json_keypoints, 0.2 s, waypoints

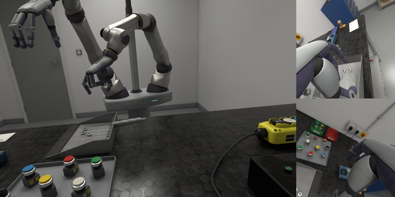R 514 -430 1154, 0 0 -100, 85 -53 0, 106, tips 16 -12 136, 28 115 137, 6 116 138, -18 116 134. L 409 -278 950, 0 0 -100, -21 98 0, 36, tips 17 -11 131, 26 -91 133, 6 -36 98, -11 -30 88. Camera 1174 -301 1112, -91 30 -28, 33 94 -7
{"right": {"points": [514.1, -430.4, 1273.9, 460.9, -397.1, 1153.8, 567.6, -463.5, 1154.0], "thumb": [16.4, -12.1, 135.7], "index": [28.4, 114.7, 137.3], "middle": [5.5, 115.6, 137.8], "ring": [-17.6, 115.8, 133.9]}, "left": {"points": [409.0, -278.0, 1070.3, 403.1, -250.2, 950.3, 415.0, -305.4, 950.2], "thumb": [17.2, -10.8, 131.5], "index": [26.3, -91.3, 132.7], "middle": [5.5, -36.1, 98.2], "ring": [-10.9, -30.5, 88.3]}}

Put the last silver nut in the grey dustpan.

{"right": {"points": [513.9, -430.2, 1273.9, 460.9, -397.2, 1153.8, 567.5, -463.6, 1154.1]}, "left": {"points": [404.9, -272.7, 1069.9, 398.5, -244.0, 950.2, 410.3, -299.4, 949.6], "thumb": [17.1, -10.6, 131.4], "index": [26.3, -90.5, 132.0], "middle": [5.5, -35.8, 97.8], "ring": [-10.9, -30.6, 88.5]}}
